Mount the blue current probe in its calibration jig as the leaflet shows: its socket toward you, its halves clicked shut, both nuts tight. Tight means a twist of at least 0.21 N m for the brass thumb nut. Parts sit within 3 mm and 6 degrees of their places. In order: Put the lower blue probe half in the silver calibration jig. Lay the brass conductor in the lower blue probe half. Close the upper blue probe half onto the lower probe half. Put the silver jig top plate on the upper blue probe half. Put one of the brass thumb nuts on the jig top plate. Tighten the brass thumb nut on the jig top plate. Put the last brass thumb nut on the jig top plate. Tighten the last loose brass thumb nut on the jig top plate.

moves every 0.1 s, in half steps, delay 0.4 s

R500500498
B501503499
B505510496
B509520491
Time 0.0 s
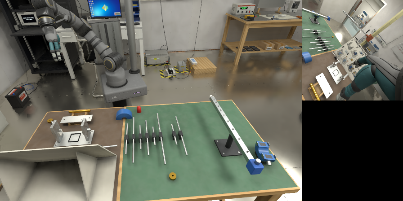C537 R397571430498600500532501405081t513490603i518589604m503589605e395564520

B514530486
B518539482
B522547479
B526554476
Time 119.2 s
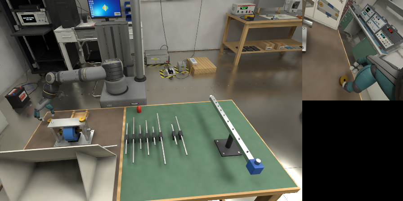C537 R359651418500600502422501437038t513514604i518564605m504564605e454590427

R502508502500534500500t500504500i500495500m500495500
R500512500500538500500t500504500m500495500
R500516502500538500500e520504504
R500520502500530500500t500504500e511496505
R500524502500520500500t500505499i500496499m500498499e503492505
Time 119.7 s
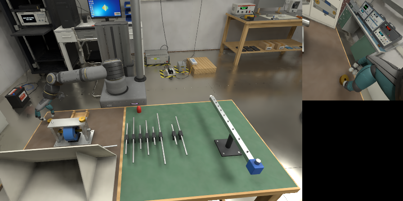C537 R359652419500600502418501442028t513518604i518557605m504559605e455589428

R500522500500510500500t500501500i500499500m499500500
R500518500t500504499i500497499m500498499
R500516500t500505499i500497499m500498500
hold
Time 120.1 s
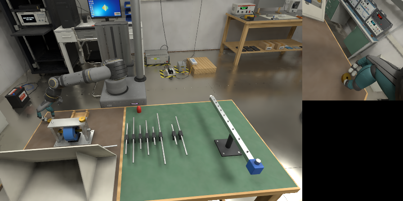C537 R359655419500600502407501464020t513522604i518555605m504555605e459589429

hold
hold
Rt501506499
hold
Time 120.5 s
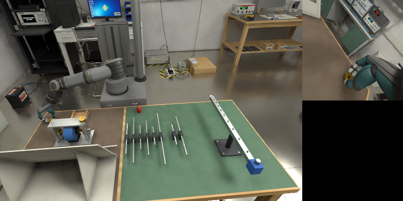C537 R359657419500600501406500467019t513523604i518554604m503554605e459588429

hold
R500502500
R502490500
R500466500
R500442498
R504426493500496500500t499497501i500503501m500502500
R511426486500490500500e517482514
R498516502500500500500e499506496
Re490512490
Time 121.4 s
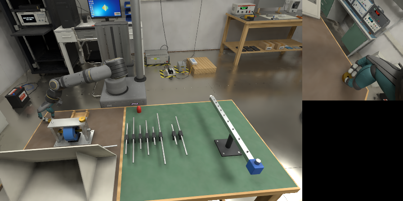C537 R359653419500600502406501467012t514528603i518551604m503553605e460586430

R492544508
hold
hold
Rt500495500i500505500m500504500
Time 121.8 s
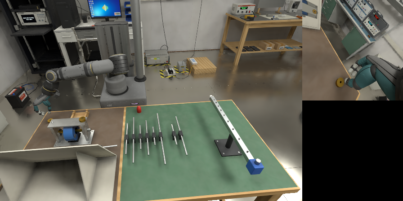C537 R360645418500600501407500464017t513525604i518554605m503555605e461585432

Rt500490500i500510500m500510500
Rt500488500i500512500m500512500
hold
hold
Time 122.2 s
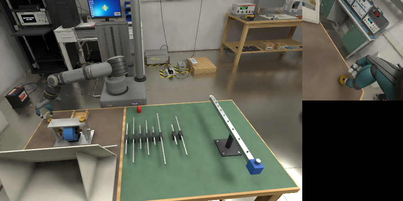C537 R359650419500600502406501467018t513524604i518554605m503555605e460586430

hold
hold
Rt500499500
hold
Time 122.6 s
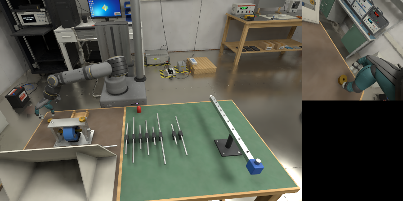C537 R359650419500600502406501467041t513513604i518566605m503567605e460586430

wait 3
R500506500t500501500
R502512498t500506500i500496500m500498500
R502524498500502500500t500502500i500498500
R502532498t500507500i500496500m500498500
R500532500t501516497i499490499m500494499
R500528500t500499500i499500500m500499500
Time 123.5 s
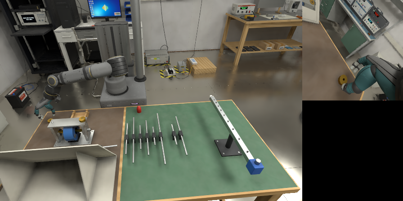C537 R359651419500600502406501467043t513511604i518567605m503567605e460586430

R500520500i500503500
R500514500m500502501
Rt500495501
R498502500t500498500
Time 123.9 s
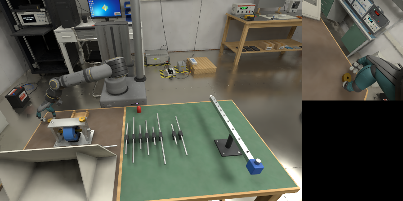C537 R360655419500600502405501467032t513519604i518562605m503564605e459587430

hold
Rt500506500i500495500m500495500
Ri500490500
Ri500493500m500495500
